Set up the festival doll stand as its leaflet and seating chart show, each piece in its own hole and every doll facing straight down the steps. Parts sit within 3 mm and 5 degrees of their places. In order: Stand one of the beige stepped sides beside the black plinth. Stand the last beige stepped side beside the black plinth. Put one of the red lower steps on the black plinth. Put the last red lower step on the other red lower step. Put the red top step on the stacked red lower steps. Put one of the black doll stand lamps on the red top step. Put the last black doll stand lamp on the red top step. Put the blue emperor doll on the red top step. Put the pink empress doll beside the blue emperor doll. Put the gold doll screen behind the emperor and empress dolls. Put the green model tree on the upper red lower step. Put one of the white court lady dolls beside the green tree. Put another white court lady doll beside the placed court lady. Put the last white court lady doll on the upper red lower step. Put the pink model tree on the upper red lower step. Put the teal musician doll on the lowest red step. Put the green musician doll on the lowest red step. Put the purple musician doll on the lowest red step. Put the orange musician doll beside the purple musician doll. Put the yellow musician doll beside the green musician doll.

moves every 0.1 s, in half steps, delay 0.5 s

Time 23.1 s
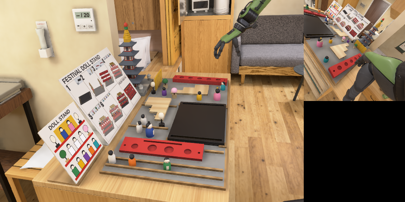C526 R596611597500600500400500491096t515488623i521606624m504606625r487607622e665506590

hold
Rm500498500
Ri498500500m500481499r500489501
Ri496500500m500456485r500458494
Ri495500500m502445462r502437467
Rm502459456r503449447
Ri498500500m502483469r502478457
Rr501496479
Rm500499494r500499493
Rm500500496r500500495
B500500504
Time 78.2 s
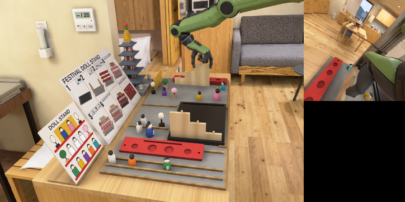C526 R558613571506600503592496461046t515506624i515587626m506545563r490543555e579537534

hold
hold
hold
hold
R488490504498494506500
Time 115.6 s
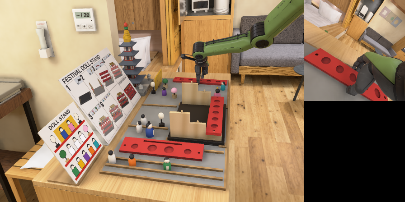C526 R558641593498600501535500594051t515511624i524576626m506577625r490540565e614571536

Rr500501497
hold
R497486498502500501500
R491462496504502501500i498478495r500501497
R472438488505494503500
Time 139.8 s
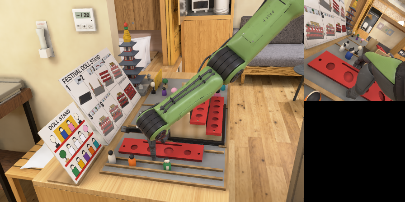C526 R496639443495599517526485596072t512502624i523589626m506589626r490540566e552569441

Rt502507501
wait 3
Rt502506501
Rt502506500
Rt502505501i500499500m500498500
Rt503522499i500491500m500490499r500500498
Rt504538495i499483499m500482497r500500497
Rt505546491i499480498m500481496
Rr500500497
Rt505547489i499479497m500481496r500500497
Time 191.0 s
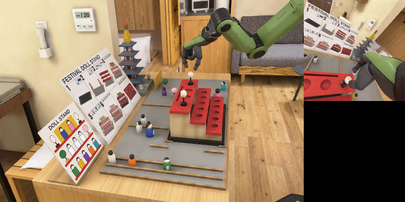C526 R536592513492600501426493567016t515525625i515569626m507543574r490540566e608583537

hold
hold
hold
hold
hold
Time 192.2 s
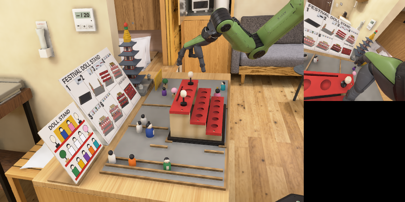C526 R536592513492600501426493567096t515488623i523606624m506606625r490540566e607583536

B500500536
B500500516
R501500503
R501500503
hold
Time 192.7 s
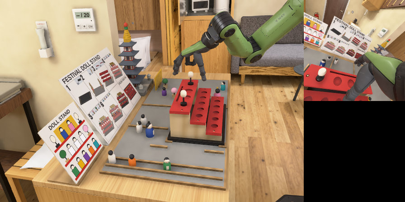C526 R531592483492600499415493552096t515488623i523606624m506606625r490540566e596583518

hold
hold
hold
hold
hold
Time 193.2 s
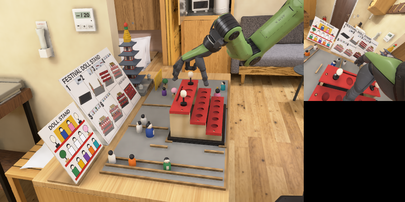C526 R530592476492600499412493548096t515488623i523606624m506606625r490540566e595583516

hold
hold
hold
hold
hold
hold
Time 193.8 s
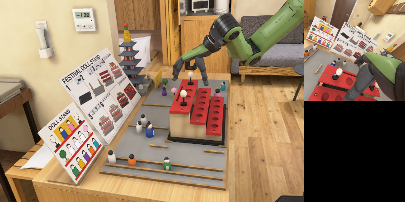C526 R530592476492600499412493548096t515488623i523606624m506606625r490540566e595583516

hold
R486484495499496504500t500508501i500495501m500497500
R465466491502490508500t500516501i500486501m500488500
R435456482501482516500t500516501i500487501m500488500
R408456475502478518500t500513500i501489500m500488500
R394464478502478518500t500513500i501490500m500488500
R391480486504480515500t500514500i500490500m500488500
R395514491504482508500t500507500i500490500m500488500
R402548494505486496500t500504500i500491500m500489500
R422584497505490486500t500502500i500495500m500495500
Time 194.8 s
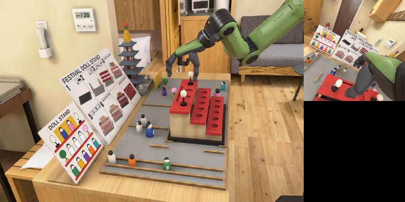C526 R518584473483598499409485538073t515505624i523591626m506594625r490540566e590580513

R443606498505494482500i500496500m500496500
R465620498505494479500t500500499m500499500
R482622495503494478500t500507499i499494499m500495499r500500499
R497618493503494478500t500502500i500498500m500499500r500500501
R507606493504494481500i500501500
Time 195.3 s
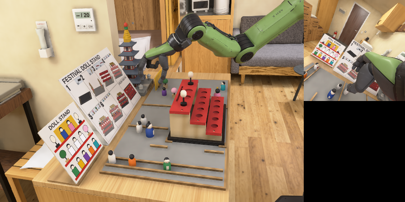C526 R494588471481598500405481525046t515516624i524577626m506577625r490540566e584575505

R510586492502494487500t500498501r500500501
R508562496500494493500
R504532498
hold
R502500501500500500500
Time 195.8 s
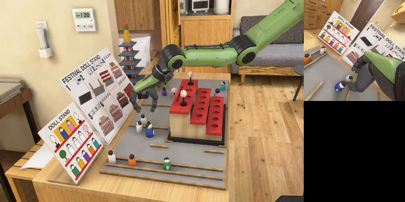C526 R488620469502600503402501519038t515521624i524572626m506574625r490540566e581573492

hold
R500500500
hold
hold
hold
R500510500497502501500
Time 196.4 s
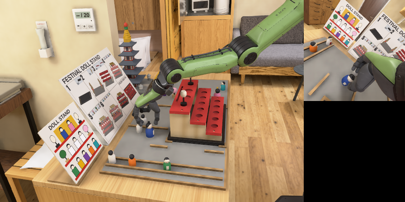C526 R490629469505600504401505516040t515519625i524574626m506574625r490540566e581573490

R500522500
R502534501497502501500
R503538499497500501500
R503532499497500501500
R501518498
R501508498
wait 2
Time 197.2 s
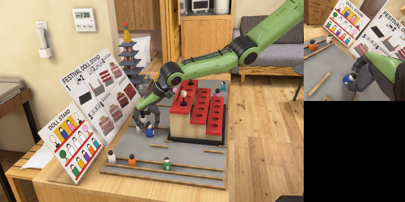C526 R490634469505600502402505517040t515519625i524574626m506574625r490540566e581573489

R500500500
Rt500505500i500495500m500496500
Rt500506500i500494500m500495500
Rt500506500i500494500m500495500
Rt500505500i500494500m500495500
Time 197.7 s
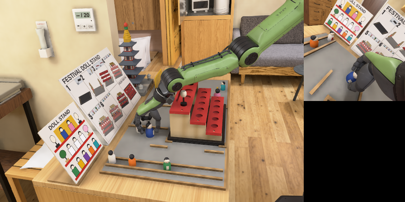C526 R490637468505600501402505517040t515519625i524574626m506574625r490540566e581573488

Rt500505500i500494500m500495500
Rt500500499i500499500m500495500
Rt500505499i499497499m500499499r500500499
R500500500t501508498i499497499m500499499r500500497
Rt501508499m500500499
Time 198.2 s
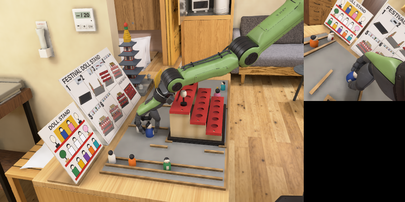C526 R490637468505600501402505517029t515525625i524568626m506569625r490540566e581573488

Rt501506499i500497499m500498499r500500497
Rr500500497
Rr500501498
Rr500501498
R501496498
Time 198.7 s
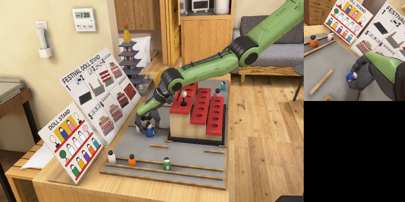C526 R490637469505600501402505517027t515525625i524567626m506567625r490540564e581573488

R502476494500502500500
R503452485t500506499
R508428464500498500500i499496499
R517414444501492498500
R523408431501486498500r500500499
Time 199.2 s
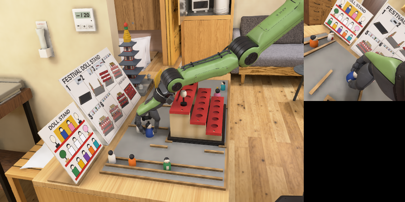C526 R490637469505600501402505517027t515526625i524567626m506567625r490541561e581573488

R528406432501484498500t501507498m500497499
R535406434501484498500
R542406439501484498500
R547410445501484498500
R548418451501484498500
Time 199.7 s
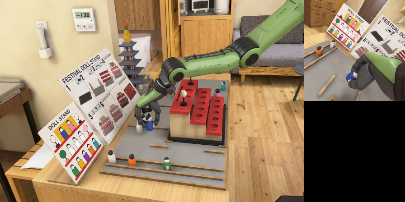C526 R492622460505600501401505514027t515526625i524567626m506567625r490541560e582574487

R543432459501488498500
R532450471499490497500
R519474484
R506490495
R501500498500500500500
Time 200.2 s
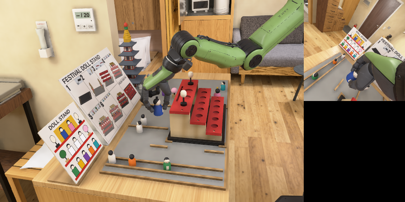C526 R501600446505600502400505501026t515526624i524567626m506567625r490541559e582574482

R500500500
hold
B500500499
B500500491
B500500476
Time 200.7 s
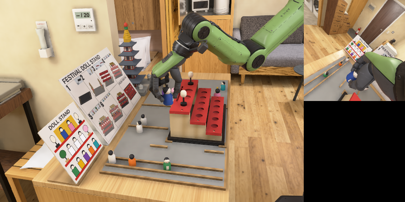C526 R508589440506600503400506494026t515526624i524567626m506567625r490541559e583574479

R499500502 B500500457
R499500504 B500500442
B500500433
R501500503 B500500431
B500500432
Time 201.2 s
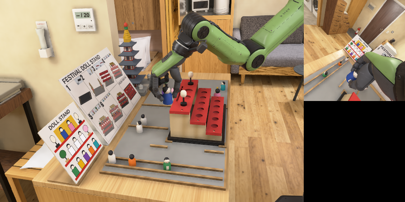C526 R508589443506600503400506495026t515526624i524567626m506567625r490541559e583574479

B500500440
B500500452
R501498498 B500500469
B500500486
R499498494
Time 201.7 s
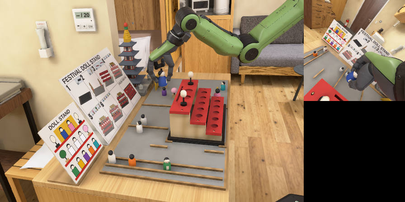C526 R506589487507600501402506519026t515526624i524567626m506567625r490541559e588574505

hold
hold
R502500501
hold
hold
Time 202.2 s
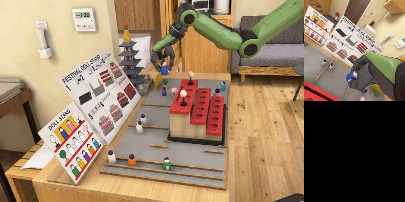C526 R508589505507600500405506529026t515526624i524567626m506567625r490541559e592574515

hold
R514510476500492500500
R532522454500484500500
R551530436500478500500
R563532429499474502500
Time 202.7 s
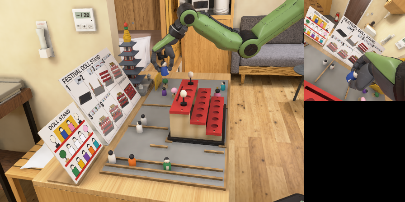C526 R508589505507600500404506529026t515526624i524567626m506567625r490541559e592574515

R568534430499472502500
R562532438499476502500
R542528456497482501500
R522526471498490499500
R509516484498496499500
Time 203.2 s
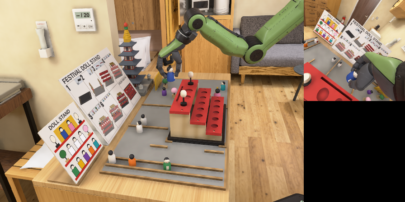C526 R517595493506600501401506515026t515526624i524567626m506567625r490541559e599582510

R503508492
R502502497
hold
hold
hold
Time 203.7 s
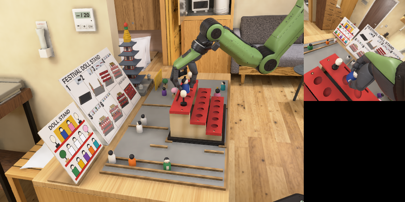C526 R527601483505600501400505501026t515526624i524567626m506567625r490541559e608589506

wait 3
R501508498501498503500
R501516498501496506500
hold
R501504498
R501500498
R501500498500500500500
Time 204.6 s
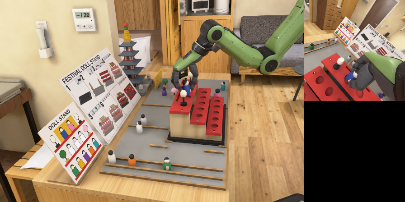C526 R527602483505600500400505501026t515526624i524567626m506567625r490541559e609590506

R500500500
R500500500
hold
hold
R500504500
R500508500499500502500
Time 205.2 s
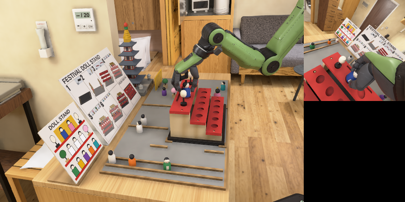C526 R527604483503600501400503499026t515526624i524567626m506567625r490541559e610591507

R500510500
R500508500
R502506501
R503506499
hold
R500502500
hold
R500500500
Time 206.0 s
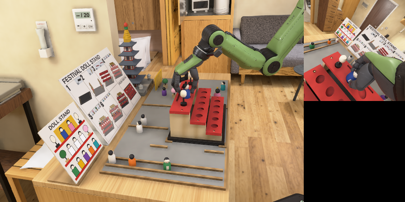C526 R527606483502600500400502499026t515526624i524567626m506567625r490541559e611591507

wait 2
Rt501503500i500498500m500498500
R500502500t499500500i500499500m500499500
Rt500499500i500501500m500502500
Rt500498500i500503500m500503500
R500492500t500497500i500504500m500504500
R500480500
R498448499i500503500r500499502
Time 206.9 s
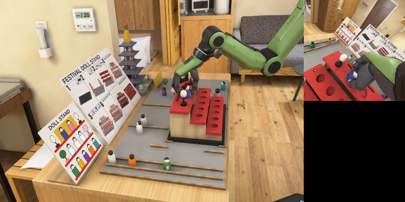C526 R527607483502600500400502499027t515525624i524567626m506567625r490541559e612592507

R500426500503500499500m500501500r500499504
R500442500r500499505
R500476500r500500504
hold
hold
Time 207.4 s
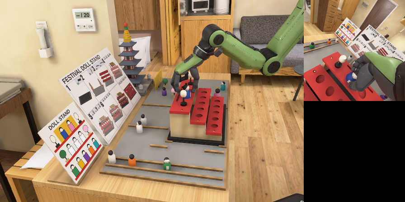C526 R527602483502600501400502499035t515522624i524571626m506572625r490541560e610590507

Rr500500501
hold
hold
R500490500
R500482500
R500484500
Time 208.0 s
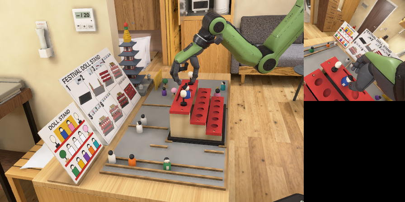C526 R527595483502600501400502499036t515522624i524573626m506572625r490540566e606588506

hold
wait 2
Rt500499500i499501500
Rt500492501i498510501m499491495
Rt500480501i496522501m499475477
Rt501472499i494525499m500474462
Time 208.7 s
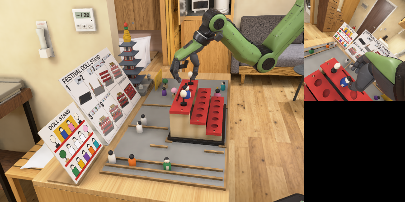C526 R527592483502600502400502499036t515522624i524573626m506572625r490540566e605587506

Rt500475498i494522497m501484462
Ri495512497m501495476
Rt500493498m500498490
Rm500499494
Rm500500495
B499500503
B496500514
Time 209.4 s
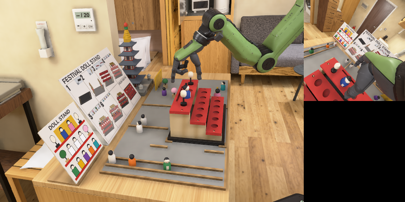C526 R527592483502600502400502499063t515494625i518600626m506545588r490540566e605587506

B492500529
R502498497 B487499545
B483499557
R502498497 B481499566
R501498498500500500500 B479499573
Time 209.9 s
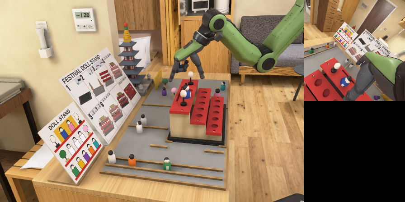C526 R527592482502600502400502499072t515488623i515605624m506543574r490540566e605587505

B478498577
B478498577
B479499571
B481499563
B484499554
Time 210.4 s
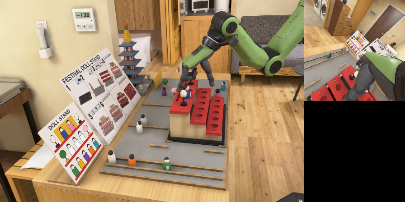C526 R535592455502600502402502480072t515488623i515605624m506543574r490540566e608587491

B488499543
R498502499 B492500527
hold
R499502502
hold
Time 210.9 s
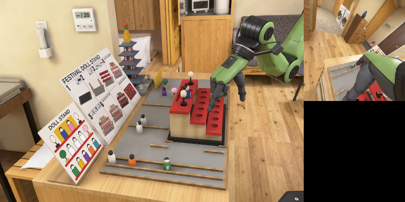C526 R552592424501600502409502458072t515488623i515605624m506543574r490540566e613587477

R499500502
hold
hold
hold
hold
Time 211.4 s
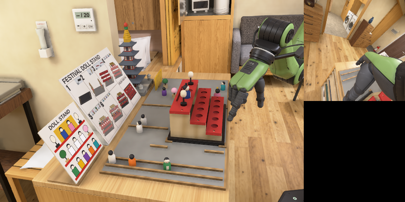C526 R560592414501600502413502450072t515488623i515605624m506543574r490540566e616587472

hold
hold
hold
hold
hold
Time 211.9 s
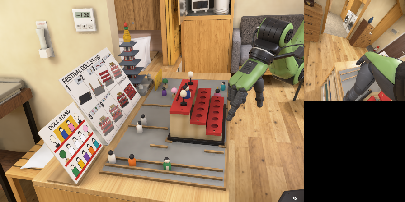C526 R560592414501600502413502450072t515488623i515605624m506543574r490540566e616587473

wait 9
R486494510498502506500t500511502i500496501
R467492523495506514500t500518502i500489502
R441502544492510526500t500517501i500488501
R422512560487510537500t500512500i500487500
R413508574485506546500t500512500i500489500
R414496579484500552500i500488500
R427482574484492555500t500507500i500488500
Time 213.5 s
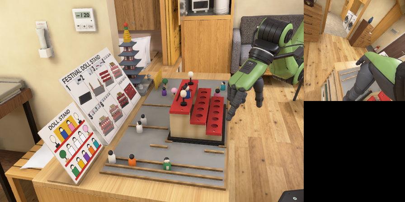C526 R559592415500600502413501451069t515490623i515604624m506543574r490540566e616587473

R447472563484482552500i500496500
R472466548486470549500t500502500i500496500
R492468536488462543500t500502500
R512482528490454532500t500501500i500496500
R527500524494450523500t501509499i501490499m500500498r500500498
